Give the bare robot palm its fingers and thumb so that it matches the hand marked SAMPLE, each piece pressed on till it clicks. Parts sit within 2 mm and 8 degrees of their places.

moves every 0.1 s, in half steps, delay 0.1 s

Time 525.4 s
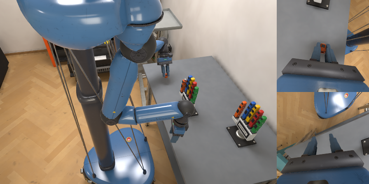C545 R540717383491600500499500600043e465666378 L550726508518578440404500472019e481672490

R452478529501476489500 L542498520481474492500
R460482521502480491500 L543500522481474491500
R467486515502484493500 L543504524481474491500
R476490512503488495500 L541512522483474490500
R486492508501492498500 L539518521487476489500
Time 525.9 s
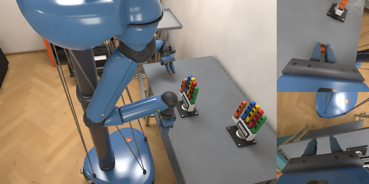C545 R529713389500600500481500598043e453660368 L562727514539564434414500449019e486671497

R493496504 L529522515490482492500
L520526511493488496500
L510524506497494497500
L504518501499496498500
L502516499
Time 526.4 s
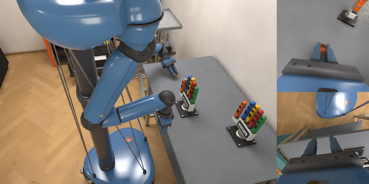C545 R528712389500600500479500598043e452659366 L567733517549558435420500440019e488670500

L500516500500500500500
L500512500
L500510500
L500506500
L498504501500500500523
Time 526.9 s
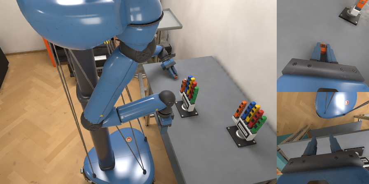C545 R528712389500600500479500598043e452659366 L567736517549557435420500440019e489670501

hold
L500500500
hold
hold
hold
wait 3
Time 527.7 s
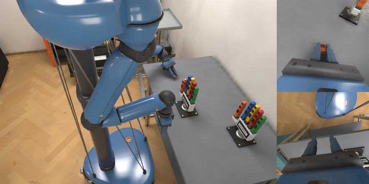C545 R528712389500600500479500598043e452659366 L567737517549557435420500440032e489670501

hold
hold
hold
L500496500505500503500
L500492500510500508500
L500490500516500512500
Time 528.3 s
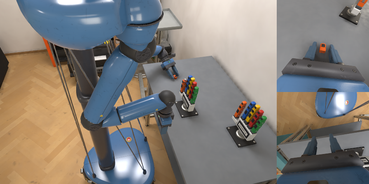C545 R528712389500600500479500598043e452659366 L567736517548560436420501440042e488670500

L499490498521500517500
L500488500526500520500
L498488501528500521500
L500488500530500521500
L500488500528500521500
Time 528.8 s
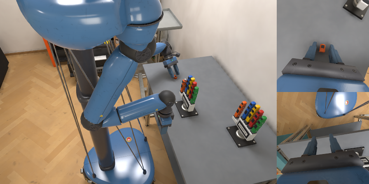C545 R528712389500600500479500598043e452659366 L567733517536581453420500440042e485671494

L500488500528500521500
L500490500528500521500
L500490500529500523500
L498490501529500523500
L500492500528500521500
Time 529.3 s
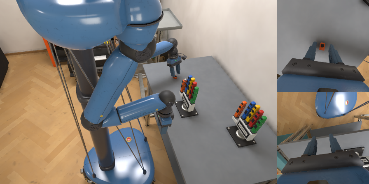C545 R528712389500600500479500598043e452659366 L567730517516596478420500440042e487671492

L500492500528500521500
L500492500531500523500
L500494500531502523500
L500494500528502521500
L498494501528500521500
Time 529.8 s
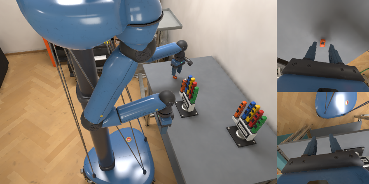C545 R528712389500600500479500598043e452659366 L567728517496600507420500441042e494670490

L500494500528500521500
L500496500529500523500
L500498500529500523500
L500498500528500521500
L500498500528500520500
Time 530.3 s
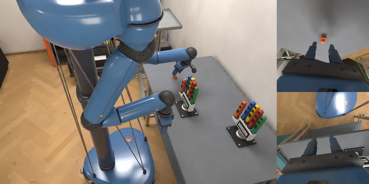C545 R528712389500600500479500598043e452659366 L567727517475591534420500440042e503668488

L500498500525500518500
L500498500518500514500
L500498500511500510500
L500498500505500505500
hold
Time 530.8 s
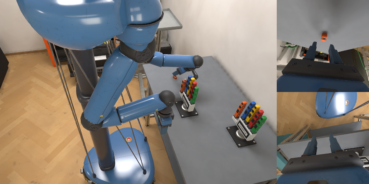C545 R528712389500600500479500598043e452659366 L567727517463579549420500440042e510665486

hold
hold
hold
L500520500
L500538500500498500500
L502540499
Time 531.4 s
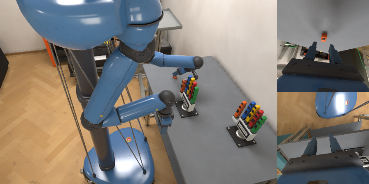C545 R528712389500600500479500598043e452659366 L567730517463579549420499440042e511665486

L504532499500500500492
L501524498
L499514498
L500506500
L500502500
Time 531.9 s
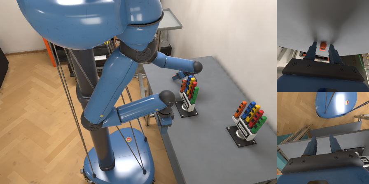C545 R528712389500600500479500598043e452659366 L567737517462579549420499440034e514663486

hold
L500500500500500500466
hold
hold
hold
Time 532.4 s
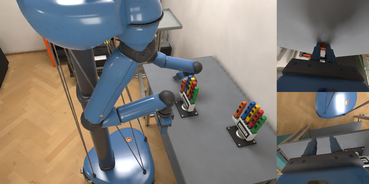C545 R528712389500600500479500598043e452659366 L567737517463579549420500440019e514663486

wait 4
L500492500497500497500
L500484500494500493500
L498478501490500492500
L499474502487500491500
L500474500485500490500
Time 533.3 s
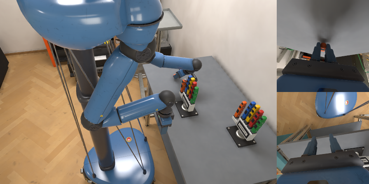C545 R528712389500600500479500598043e452659366 L567733517467583544420500440019e508666487

L501476498485500490500
L503478497485500490500
L501480496485500490500
L500480494485500490500
L502482491484500488500
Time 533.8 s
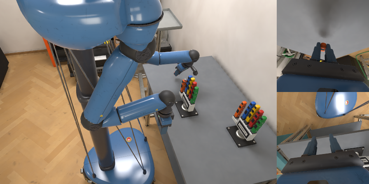C545 R528712389500600500479500598043e452659366 L568727516476592531420500440019e502668489

L504482491486500487500
L501484489487500489500
L501484487485500490500
L503486487485500490500
L503488487485500490500
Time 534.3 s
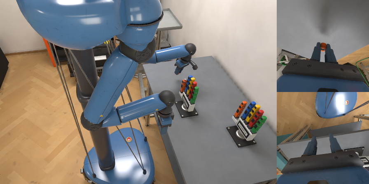C545 R528712389500600500479500598043e452659366 L568722513487598518420500440019e497669489

L502488485485500490500
L502488483485500490500
L502490483484498488500
L504490482484498488500
L503492481485500490500
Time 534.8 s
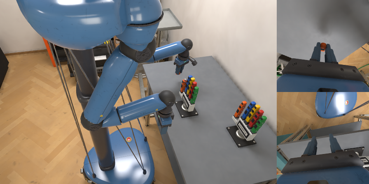C545 R528712389500600500479500598043e452659366 L569719509498600503420500440019e492670489

L503494481485500490500
L503494481484500488500
L503494481484500488500
L501496481485500490500
L501498481485500490500
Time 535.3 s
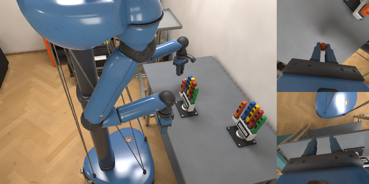C545 R528712389500600500479500598043e452659366 L570717503509599488420500440019e488671489

L503500481484500488500
L505502480484500488500
L503502481485500490500
L504504482485500490500
L504508482484500488500
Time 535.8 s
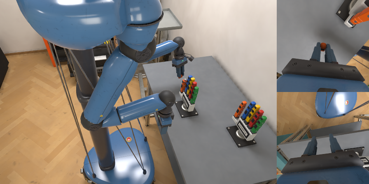C545 R528712389500600500479500598043e452659366 L571718498519595474420500440019e484672488

L504510482484500488500
L504510484486500487500
L503510487487500489500
L503512487485500490500
L505514486484500488500
